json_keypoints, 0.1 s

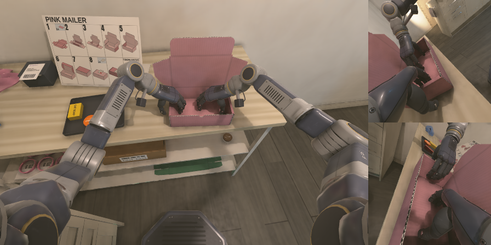R 570 -115 17, 1 1 -100, 27 96 1, 79, tips 15 0 124, 21 93 125, 4 94 125, -13 94 122, -27 94 108. L 547 54 34, 1 -4 -100, -12 99 -4, 51, tips 15 -15 124, 21 -80 125, 4 -83 126, -12 -81 122, -28 -81 110. Base. Head 0 55. Camera 102 0 594, 57 0 -82, 0 -100 0
{"right": {"points": [568.0, -116.6, 136.8, 556.5, -163.0, 16.1, 582.8, -67.8, 17.5], "thumb": [14.9, -0.2, 124.4], "index": [21.4, 92.9, 125.3], "middle": [3.8, 94.3, 125.3], "ring": [-12.6, 93.5, 121.5], "little": [-27.4, 93.6, 107.6]}, "left": {"points": [545.8, 57.9, 153.9, 542.4, 88.9, 32.7, 550.6, 18.4, 35.3], "thumb": [15.3, -15.3, 124.5], "index": [21.4, -79.6, 125.3], "middle": [4.1, -83.0, 125.6], "ring": [-12.1, -80.8, 121.8], "little": [-27.9, -81.0, 109.5]}, "base": [0.0, 0.0, 0.000], "head": [0.002, 0.966]}

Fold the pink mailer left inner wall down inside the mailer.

{"right": {"points": [568.3, -118.2, 123.7, 558.2, -157.3, 3.2, 580.4, -76.5, 4.3], "thumb": [14.0, 10.9, 125.9], "index": [21.5, 92.9, 125.3], "middle": [3.6, 90.2, 126.2], "ring": [-12.6, 93.7, 121.5], "little": [-27.7, 95.1, 106.9]}, "left": {"points": [547.8, 61.3, 149.1, 544.4, 91.0, 27.9, 552.4, 23.3, 30.3], "thumb": [15.3, -18.5, 124.5], "index": [21.3, -81.5, 125.3], "middle": [3.9, -82.1, 125.5], "ring": [-12.1, -82.3, 121.8], "little": [-27.9, -77.7, 109.5]}}
